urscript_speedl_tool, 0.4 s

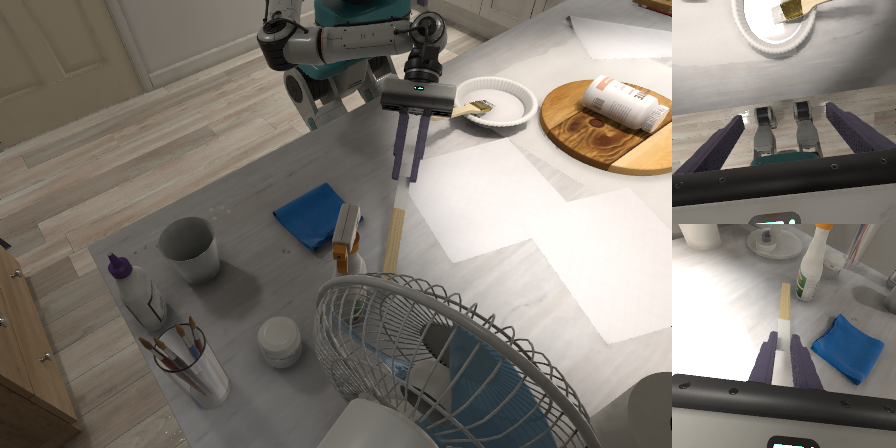R 103 565 584, -20 63 -75, -97 0 25, 21. L 228 436 1044, 0 100 0, -79 0 -62, 128. Camera 658, -3 77 64, 100 4 0

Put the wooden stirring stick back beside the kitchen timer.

speedl(in_tool([0.003, 0.003, -0.138, -0.30, 0.05, 0.22]), a=5) # right
rq_move(254) # right
speedl(in_tool([0.000, 0.000, 0.000, 0.00, 0.00, 0.00]), a=5) # left
rq_move(0) # left
